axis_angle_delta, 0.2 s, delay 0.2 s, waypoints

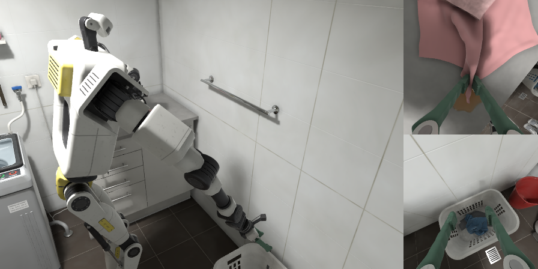R 589 -526 644, 62 -18 -77, -29 -96 0, 74. L 447 594 866, 6 2 -100, 34 -94 1, 4. Camera -217 -1198 1776, 48 73 -48, 84 -54 1

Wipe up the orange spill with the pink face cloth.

right position: 0.0 0.0 0.0; rotation: 0.37 -0.31 0.88 0.3
left position: -4.0 -4.7 -0.3; rotation: -0.02 0.17 -0.98 14.6; gripper: 0.0
